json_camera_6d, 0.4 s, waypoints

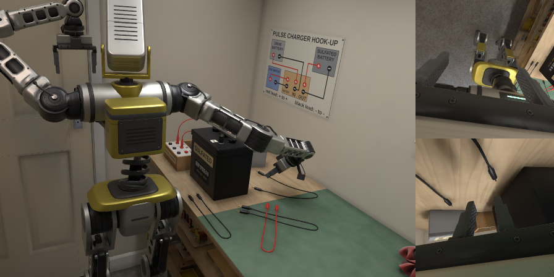R 281 157 1516, -55 53 64, -66 20 -73, 30. L -468 -245 1216, -7 93 35, 89 -10 45, 110. Base. Camera 754, 7 -93 -35
{"right": {"position": [0.281, 0.157, 1.516], "rotation": [0.512, 0.826, -0.237, -0.656, 0.198, -0.728], "gripper": 0.030}, "left": {"position": [-0.468, -0.245, 1.216], "rotation": [-0.451, -0.348, 0.822, 0.889, -0.099, 0.446], "gripper": 0.110}, "base": [0.000, 0.000, 0.000]}

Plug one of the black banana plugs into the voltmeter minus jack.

{"right": {"position": [0.250, 0.162, 1.523], "rotation": [0.552, 0.825, -0.118, -0.555, 0.258, -0.791], "gripper": 0.030}, "left": {"position": [-0.468, -0.245, 1.217], "rotation": [-0.451, -0.348, 0.822, 0.889, -0.100, 0.446], "gripper": 0.110}, "base": [0.000, 0.000, 0.000]}
